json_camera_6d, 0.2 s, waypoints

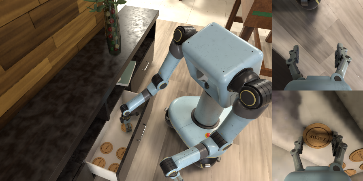R -77 295 1470, 0 69 73, 41 67 -62, 85. L 231 484 1051, 34 52 78, 42 66 -62, 104. Camera 1350, 0 -68 -73
{"right": {"position": [-0.077, 0.295, 1.470], "rotation": [0.912, -0.297, 0.283, 0.411, 0.665, -0.624], "gripper": 0.085}, "left": {"position": [0.231, 0.484, 1.051], "rotation": [0.842, -0.539, -0.003, 0.421, 0.661, -0.621], "gripper": 0.104}}

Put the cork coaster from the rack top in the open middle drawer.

{"right": {"position": [-0.077, 0.300, 1.476], "rotation": [0.911, -0.297, 0.287, 0.413, 0.664, -0.623], "gripper": 0.072}, "left": {"position": [0.231, 0.484, 1.051], "rotation": [0.842, -0.540, -0.003, 0.421, 0.661, -0.621], "gripper": 0.104}}
